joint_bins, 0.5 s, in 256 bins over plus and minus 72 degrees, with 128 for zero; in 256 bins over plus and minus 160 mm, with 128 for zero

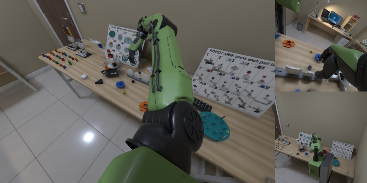R joints -54 121 35 101 62, 412 -560 170, -8 6 -99, 29 96 4, 39, tips 15 20 125, 23 74 125, 6 74 125, -10 40 66. Torso joints 577. Base. Head -58 50. Camera 91 -66 527, 34 -54 -77, -85 -53 0

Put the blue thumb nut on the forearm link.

128 128 127 129 128 105 128 128 128 128 128 128 128 128 128 128 128 128 93 128 128 128 128 128
